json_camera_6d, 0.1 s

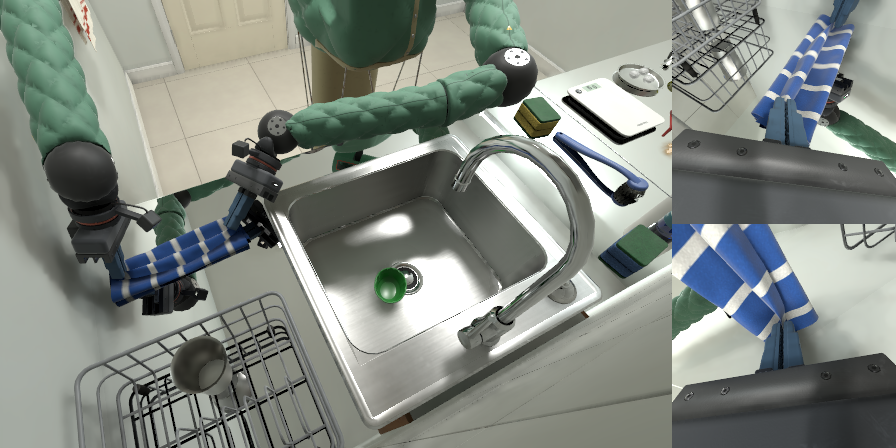R -400 84 649, -13 77 62, 15 64 -76, 2. L -210 -3 715, -45 89 -4, -76 -36 54, 2. Camera 806, 4 -55 -83
{"right": {"position": [-0.400, 0.084, 0.649], "rotation": [0.979, 0.008, 0.202, 0.151, 0.637, -0.756], "gripper": 0.002}, "left": {"position": [-0.210, -0.003, 0.715], "rotation": [-0.468, -0.281, -0.838, -0.758, -0.361, 0.544], "gripper": 0.002}}

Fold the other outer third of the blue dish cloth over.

{"right": {"position": [-0.399, 0.084, 0.649], "rotation": [0.979, 0.008, 0.202, 0.151, 0.636, -0.757], "gripper": 0.006}, "left": {"position": [-0.210, -0.003, 0.715], "rotation": [-0.468, -0.281, -0.838, -0.758, -0.359, 0.544], "gripper": 0.000}}
